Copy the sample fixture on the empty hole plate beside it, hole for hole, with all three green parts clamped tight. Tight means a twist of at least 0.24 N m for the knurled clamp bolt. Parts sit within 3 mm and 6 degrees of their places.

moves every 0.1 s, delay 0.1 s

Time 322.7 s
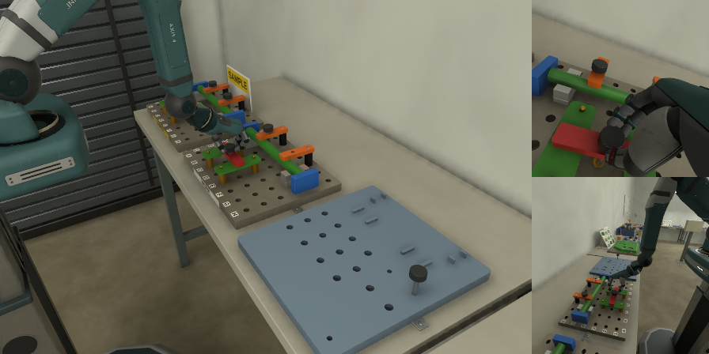C533 R467644514492593537597499523021t509529623i526565626m506564625e435510478

R500501500t519534485i495478491
hold
hold
Rt511518495i497488496m500490496
Rt499500500i499500500m500499500
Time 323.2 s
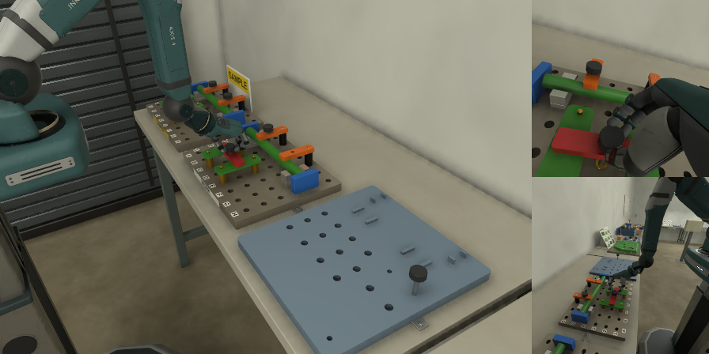C533 R467644514493591542598499518021t509529623i526565626m506565625e436510478

Rt500498500i500502500m500502500
Rt501496500i500504500m500504500
Rt503490500i500510499m500511500
R500500501500500500500t506487501i499511499m500514500
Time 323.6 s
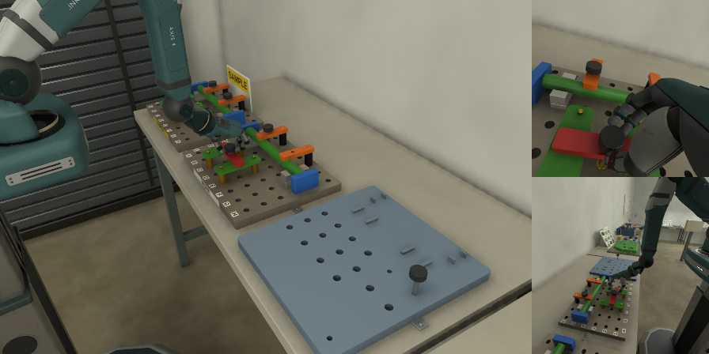C533 R467644514493590542599500517028t508525623i526569626m506568625e436511478

Rt505491501i498507500m500508500
Rt504497501i498502500m501502500
R500500500498498499500i499499500
R500500501494494498500
